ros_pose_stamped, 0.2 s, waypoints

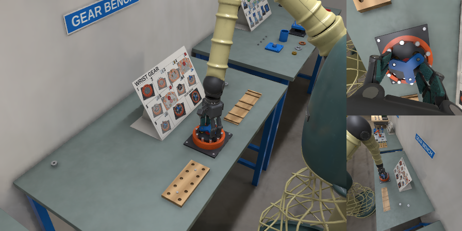R 543 -131 80, 0 0 -100, 63 -78 0, 72. Base. Camera 455 971 1019, 18 -76 -62, -98 -22 -1
pose: {position: {x: 0.5425, y: -0.1307, z: 0.0798}, orientation: {x: -0.942, y: -0.335, z: 0.002, w: 0.001}}
gripper: {position: 0.0715}
base: {forward: 0.0000, left: 0.0000, turn_left: 0.000}

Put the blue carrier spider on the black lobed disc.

pose: {position: {x: 0.5428, y: -0.1308, z: 0.0765}, orientation: {x: -0.942, y: -0.335, z: 0.002, w: 0.001}}
gripper: {position: 0.0652}
base: {forward: -0.0001, left: 0.0000, turn_left: 0.000}
